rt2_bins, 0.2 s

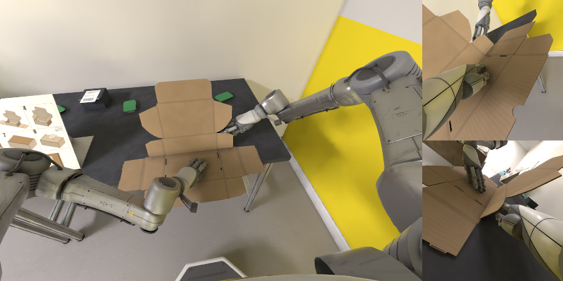R 651 -226 862, 1 14 -99, 2 99 14, 40, tips 30 104 101, 28 155 105, 5 165 110, -19 153 110. L 445 10 829, 9 -5 -99, -86 49 -10, 38, tips 31 -106 100, 29 -155 104, 5 -165 111, -19 -156 105. Base. Camera 132 -12 1449, 66 -10 -75, -15 -99 0

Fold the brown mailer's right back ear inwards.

0 131 112 124 124 129 134 156 128 128 128 128 128 128 128 128 128 128 128 128 128 128 128 128 128 128 163 128 128 128 128 128 128 128 128 128 128 128 128 128 128 128
